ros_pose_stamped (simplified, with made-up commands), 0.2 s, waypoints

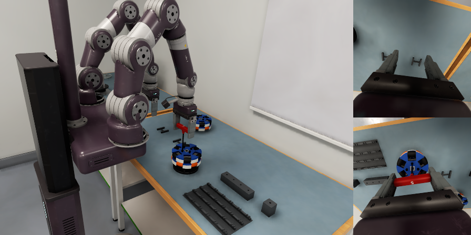R 339 -120 189, -1 0 -100, -5 100 0, 83. L 356 187 163, -1 0 -100, 1 100 0, 70. Base. Camera -246 -859 669, 54 73 -41, 81 -58 4
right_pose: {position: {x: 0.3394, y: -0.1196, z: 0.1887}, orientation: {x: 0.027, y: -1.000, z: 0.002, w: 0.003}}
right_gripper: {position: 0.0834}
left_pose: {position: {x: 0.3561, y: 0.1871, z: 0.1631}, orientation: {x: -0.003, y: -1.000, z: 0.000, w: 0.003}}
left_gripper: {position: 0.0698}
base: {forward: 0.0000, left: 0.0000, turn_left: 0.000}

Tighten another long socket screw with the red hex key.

right_pose: {position: {x: 0.3405, y: -0.1194, z: 0.1889}, orientation: {x: -0.233, y: -0.972, z: 0.002, w: 0.004}}
right_gripper: {position: 0.0735}
left_pose: {position: {x: 0.3559, y: 0.1870, z: 0.1632}, orientation: {x: -0.003, y: -1.000, z: 0.000, w: 0.003}}
